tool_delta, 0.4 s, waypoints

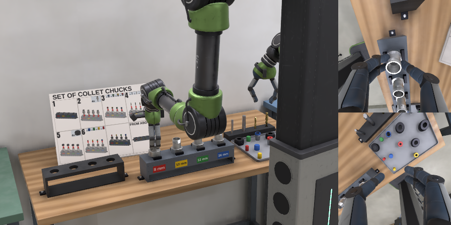R 360 637 1852, 0 100 0, 98 0 -18, 43, tips 0 -31 146, 12 29 147, -12 29 147. L -82 735 1663, 0 100 -2, -16 2 99, 22, tips 0 20 145, 12 -18 146, -12 -20 146. Base. Camera 1690, -1 35 94, 100 3 0

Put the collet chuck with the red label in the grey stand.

R500500500500500500499t500500500i500500500m500500500 L500501508500500500485t500482493i500515494m500515495 B500500500
